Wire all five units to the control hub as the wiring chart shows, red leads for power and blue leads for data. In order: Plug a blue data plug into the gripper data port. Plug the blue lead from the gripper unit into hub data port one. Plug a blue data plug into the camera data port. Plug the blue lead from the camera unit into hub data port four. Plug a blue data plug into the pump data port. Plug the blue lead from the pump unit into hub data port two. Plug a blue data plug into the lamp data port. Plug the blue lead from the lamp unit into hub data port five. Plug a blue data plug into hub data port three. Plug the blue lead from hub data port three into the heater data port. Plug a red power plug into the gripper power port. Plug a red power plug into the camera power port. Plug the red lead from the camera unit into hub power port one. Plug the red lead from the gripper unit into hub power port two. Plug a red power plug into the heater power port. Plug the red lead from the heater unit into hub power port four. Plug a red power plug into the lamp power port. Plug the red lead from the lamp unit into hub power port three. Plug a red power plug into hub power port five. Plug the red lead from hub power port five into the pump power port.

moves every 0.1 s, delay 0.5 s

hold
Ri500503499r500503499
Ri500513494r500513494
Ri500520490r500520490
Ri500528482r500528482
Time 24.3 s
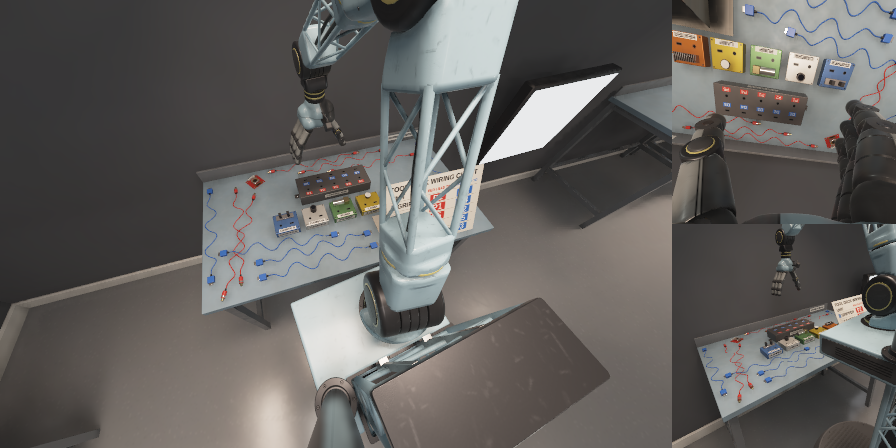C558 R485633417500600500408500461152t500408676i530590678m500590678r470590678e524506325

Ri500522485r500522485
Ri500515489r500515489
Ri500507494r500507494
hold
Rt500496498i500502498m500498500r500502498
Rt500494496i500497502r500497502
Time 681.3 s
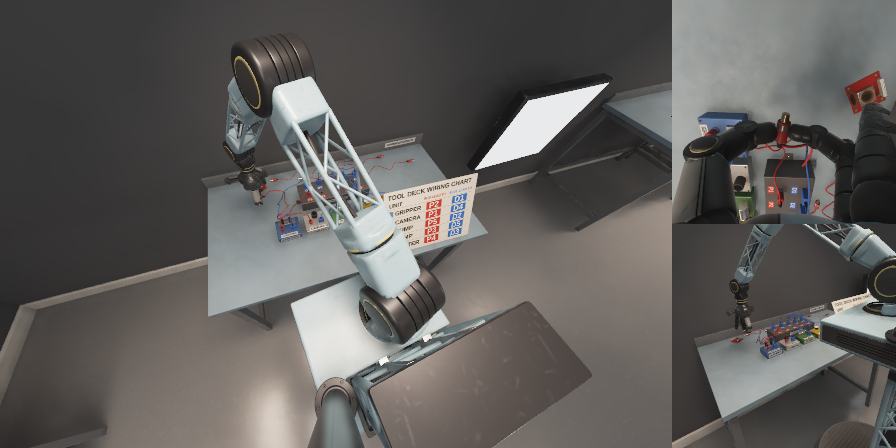C558 R410702415497600499474501597011t500480657i530608670m500514660r470595676e471550361

R474514492500510500500
R475516493501509500500
R475517495501507500500
R475518497500505501500
R478518501500504501500
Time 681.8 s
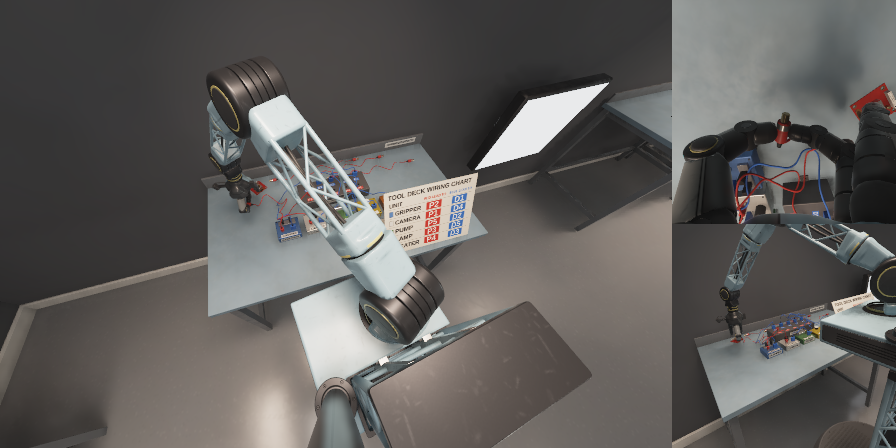C558 R396710410498600499494501600011t500480657i530608670m500514660r470595676e459558357

R481517502
R484514501501502500500
R489510501
R494505501
R498501500500500501500
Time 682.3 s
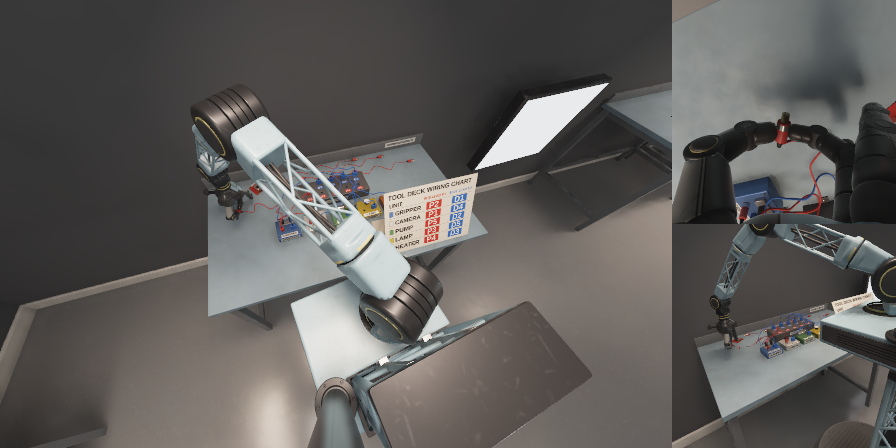C558 R383719407498600499509501600011t500480657i530608670m500514660r470595676e448569355

hold
hold
Ri500502498r500506497
Rr500507497
Rr500507497
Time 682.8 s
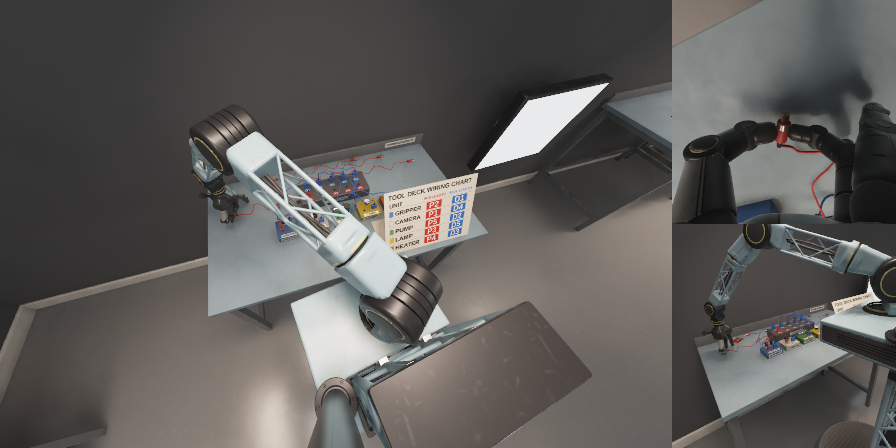C558 R375725408499600500512500599011t500480657i530608670m500514660r470595676e443578354

Ri500503498r500507496
Ri500503498r500506496
Rr500506496
Rr500506496
Ri500503498r500506496
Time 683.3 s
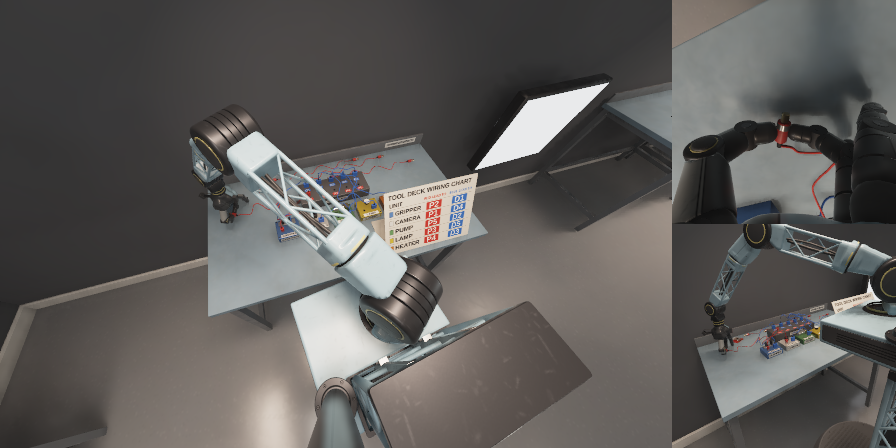C558 R375725408498600500512500599011t500480657i530606672m500514660r470599674e443577354

hold
hold
R500503500503500499500
R499506501505500499500
R497509500507500499500
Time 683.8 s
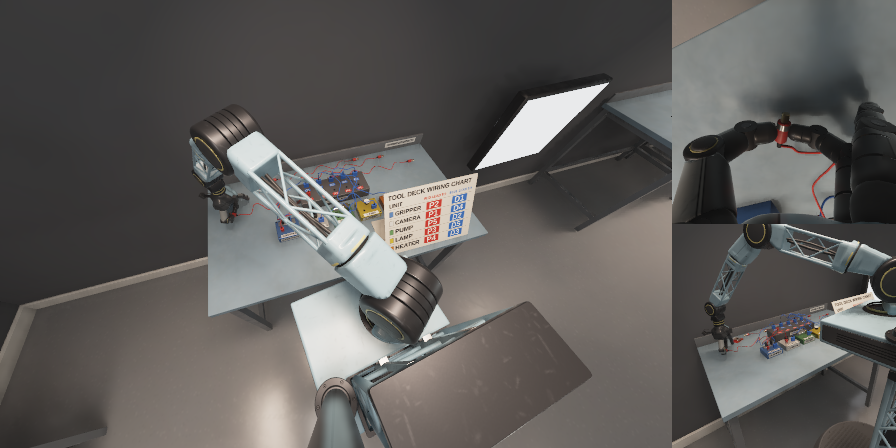C558 R375725408498600500512500599011t500480657i530604673m500514660r470608669e443577354

R497509500508500499500
R497508499506500500500
R498507500504500500500
R499507501
R499506500501500500500
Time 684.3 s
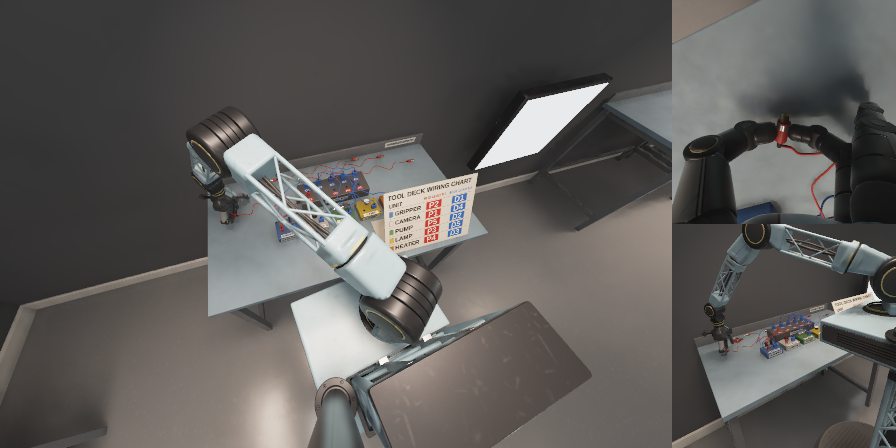C558 R375727408499600503512497599011t500480657i530604673m500514660r470612666e441578352

R499503499501500500500
hold
hold
hold
hold
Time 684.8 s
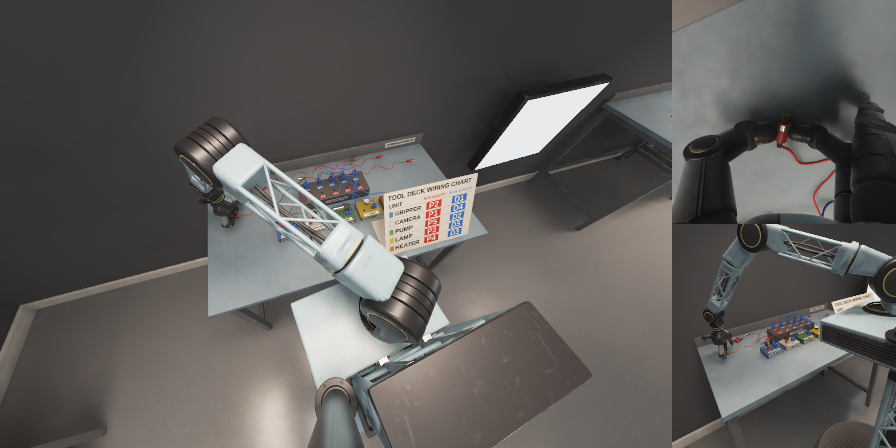C558 R373731408500599512512488599011t500480657i530604673m500514660r470613666e436580347

R500501501
hold
R500501500
R500500500
hold
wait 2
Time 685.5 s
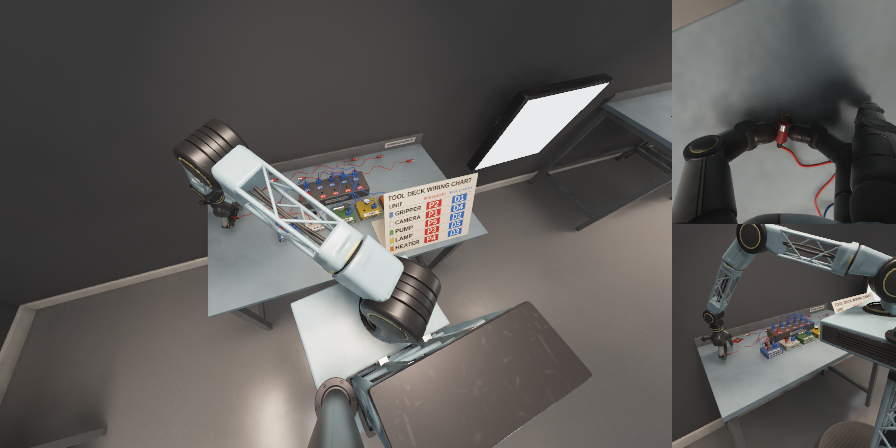C558 R373732408500599513512487598011t500480657i530604673m500514660r470613666e435581346

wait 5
Rt500503499i500501499m500495498r500503498
Rt500499500i500501500m500499500r500501500
R501499500i500501500m500501500r500499500
Rt500499500r500498501
Rt500499500m500501499
R500500500t500499500i500501499m500501499r500501499
Rt500494500i500503498m500505499r500502499
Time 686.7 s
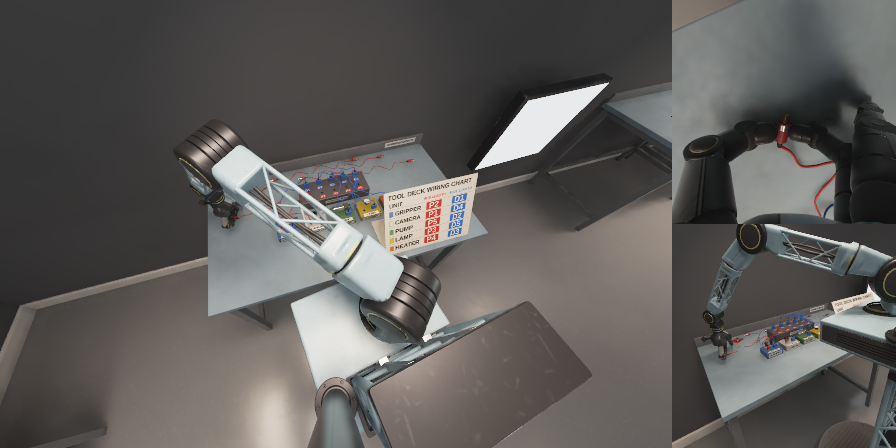C558 R373732408500599513512487598011t500480657i530603673m500515660r470614665e435581346

Rt500493500i500508495m500508499r500507496
Rt500494501i500515489m500506500r500507495
Rt500496501i500512491r500508494
Ri500515488
Rt500498501i500514489r500505496
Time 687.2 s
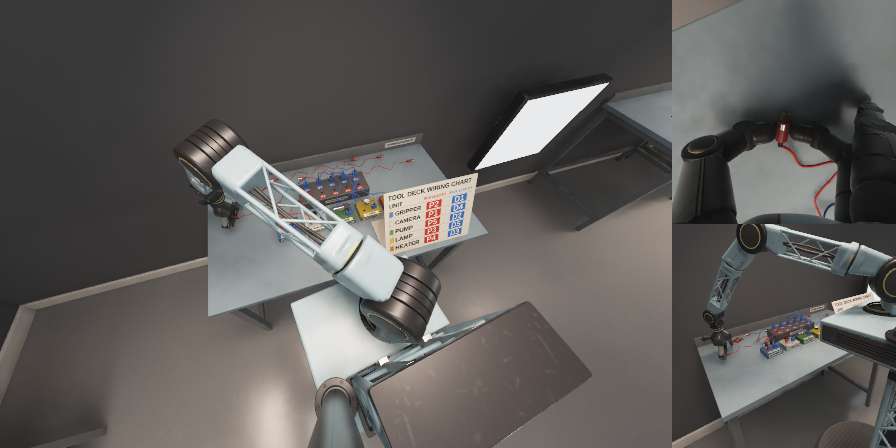C558 R373732408500599513512487598015t500478657i530603673m500517660r470613666e435581346

hold
hold
R500500500i500504496
Rt500499501
R500499500i500502498
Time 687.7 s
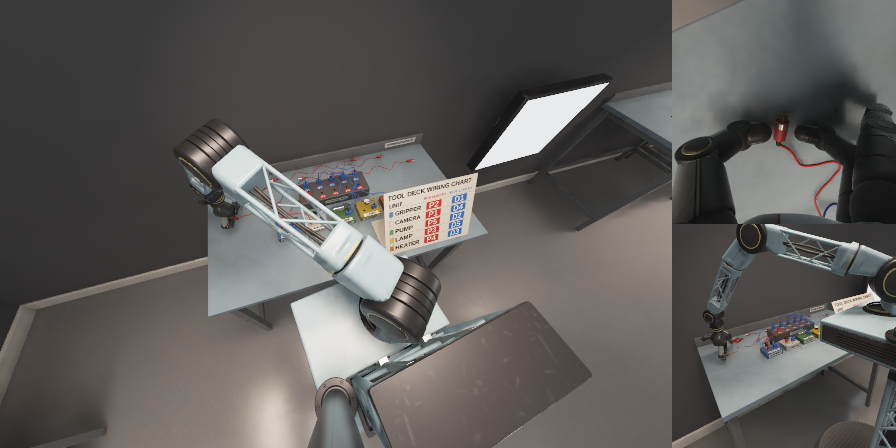C558 R373732408500599513512487598027t500472657i530614666m500523660r470623658e435581346

R500497500t500499501i500505496
R500494500t500500501
R501490500t500502500i500503497
R501486500t500503500
R500483500
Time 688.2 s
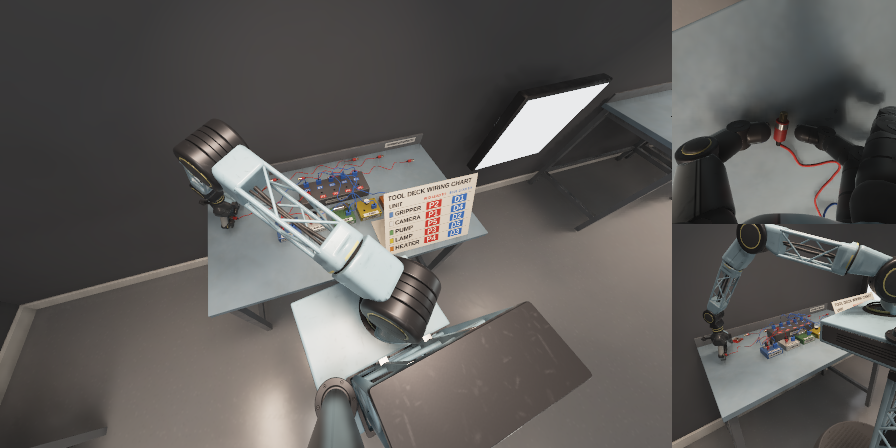C558 R373732408500599513512488598028t500472658i530621660m500523660r470625657e435581346

R500481500
R500481500
R500482500
R500487500
R500492500
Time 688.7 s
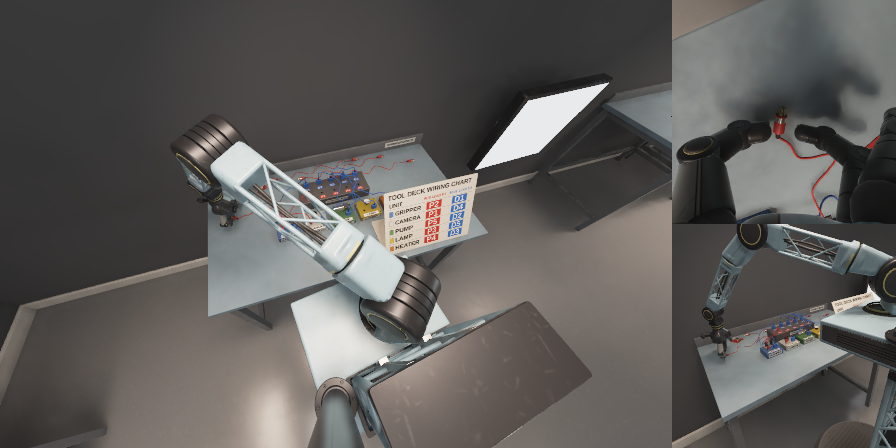C558 R373728408499599513512487598028t500472658i530625657m500523660r470625657e436578346

hold
hold
hold
Rt500498503m500503503
Rt500485512m500517513
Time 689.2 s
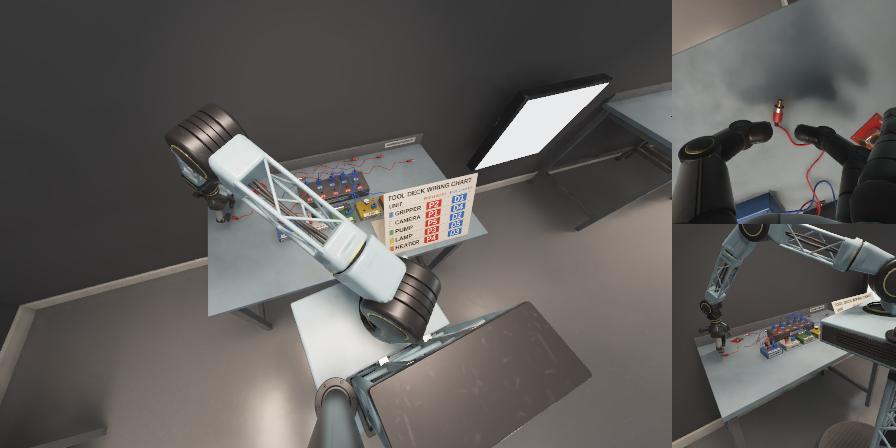C558 R373719408499599513512487598026t500474658i530625657m500523660r470625657e438572344

Rt500461520m500541520
Rt500445517m500552516
Rt500450507m500545506
Rt500470500m500528499
Rt500483496m500516497
hold
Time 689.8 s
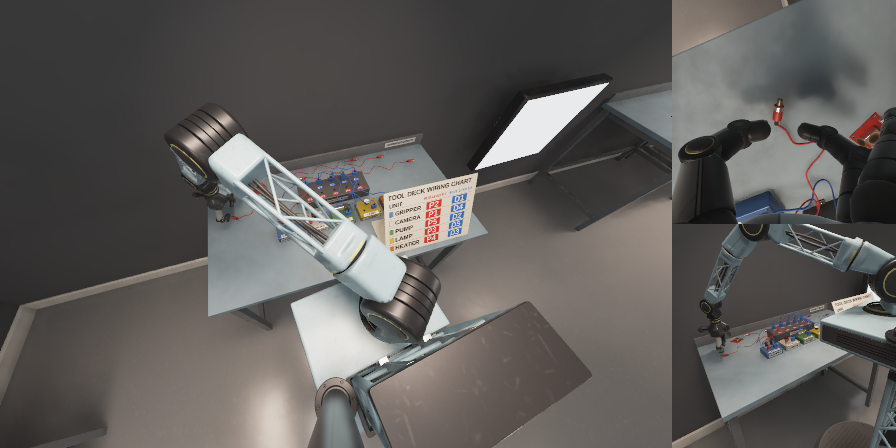C558 R373718408500599513512487598042t500467665i530625657m500533668r470625657e438571344

Rt500495498m500504499
R500499500501501501500t500501499m500496500
R500498499502501503500t500505499m500492500
R500498497503501505500t500508500m500489500
R501497497503502507500t500510500m500489500
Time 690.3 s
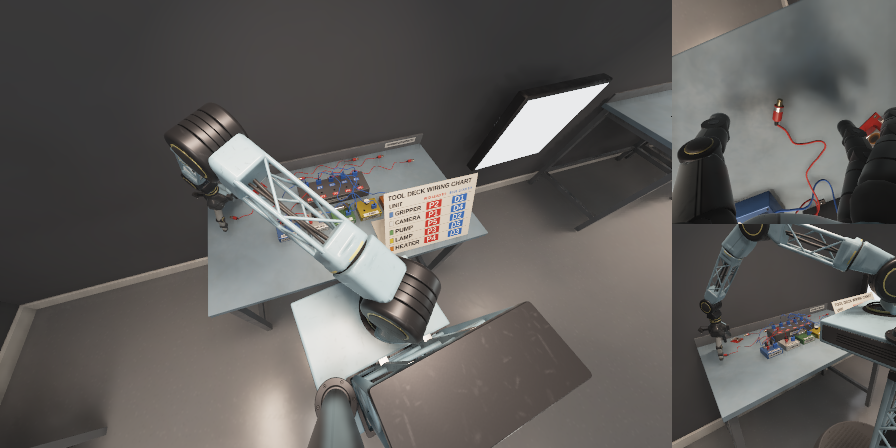C558 R373718408500599513512487598152t500411677i530625657m500588679r470625657e438571344

R501497496504503509500t500510500m500490500
R500496496505503511500t500508500m500489500
R500497495506503511500t500507500m500489500
R500496495506503511500t500506500m500489500
R500497495506503511500t500507500m500489500
